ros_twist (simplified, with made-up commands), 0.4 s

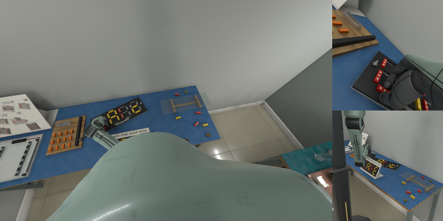R 548 378 37, 4 1 -100, 97 26 4, 5, tips 20 38 149, 22 72 150, 8 53 80, -14 50 71. Base. Camera 95 -18 863, 50 -14 -86, -26 -96 0

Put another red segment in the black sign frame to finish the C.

twist: {linear: {x: 0.000, y: 0.000, z: 0.000}, angular: {x: 0.00, y: 0.00, z: 0.00}}
gripper: {position: 0.011}
thumb: {thumb_x: 0.000, thumb_y: -0.004, thumb_z: 0.000}
index: {index_x: -0.001, index_y: 0.006, index_z: 0.000}
middle: {middle_x: 0.000, middle_y: -0.006, middle_z: 0.018}
ring: {ring_x: 0.000, ring_y: -0.004, ring_z: 0.020}
cmd_vel: {linear: {x: 0.000, y: 0.000}, angular: {z: 0.000}}
